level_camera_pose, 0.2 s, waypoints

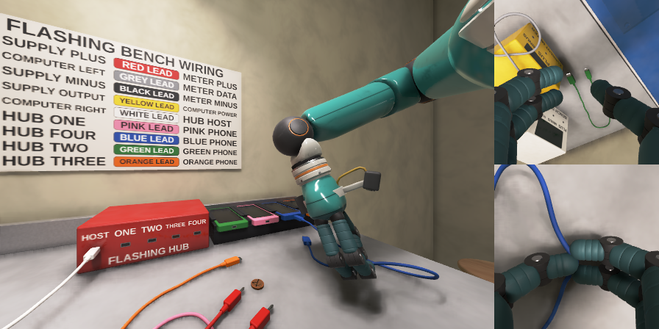R 168 157 238, 36 89 -28, -61 0 -79, 0, tips 0 -8 129, 12 3 130, -12 3 130. L -476 -49 -231, -20 98 7, -32 0 -95, 24, tips 0 21 146, 12 -20 147, -12 -20 147. Base. Head -45 0. Camera 186, 0 0 100, 100 0 0
R542539310536589472439500421000t500500500i500500500m500500500 L381488192480598507468500405024t500500500i500500500m500500500 B500500500 E500500

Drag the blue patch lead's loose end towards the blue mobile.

R541540309538589476446500416001t500507495i500494496m500495496 Li500501500
